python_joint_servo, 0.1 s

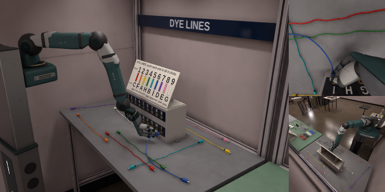R joints 51 81 86 -27 -165, 440 -501 55, 49 -84 -23, 3 28 -96, 3, tips 17 34 124, 16 57 125, 6 45 62. Torso joints 904. Base. Camera -563 -1334 737, 70 63 -34, 67 -74 -1
arm.servo_j([0.885, 1.411, 1.509, -0.479, -2.888])
arm.gripper.move(0.003)
arm.move_thumb(0.017, 0.034, 0.124)
arm.move_index(0.016, 0.057, 0.125)
arm.move_middle(0.006, 0.045, 0.062)
torso.move(0.904)
base.move(0.000, 0.000, 0.000)

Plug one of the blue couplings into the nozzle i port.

arm.servo_j([0.875, 1.414, 1.491, -0.466, -2.882])
arm.gripper.move(0.000)
arm.move_thumb(0.019, 0.047, 0.120)
arm.move_index(0.018, 0.044, 0.120)
